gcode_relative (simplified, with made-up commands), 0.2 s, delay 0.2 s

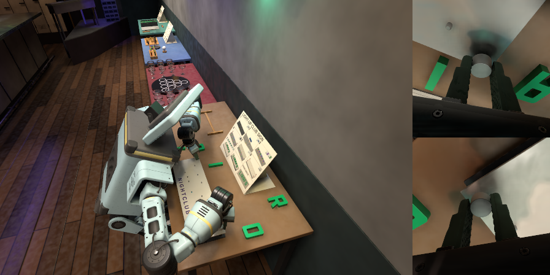R 328 -421 75, 0 0 -100, -94 34 0, 24. L 328 58 73, 25 7 -97, -24 97 0, 23. Base. Camera 136 -935 1018, 20 76 -62, 96 -27 -2

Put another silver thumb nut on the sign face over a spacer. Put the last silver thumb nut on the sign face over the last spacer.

T1 G91 G1 X0.2 Y-0.1 Z-4.1 A0.0 B0.0 C0.0 S0.3
T2 G91 G1 X0.1 Y-0.1 Z-0.9 A0.0 B0.0 C0.0 S0.4
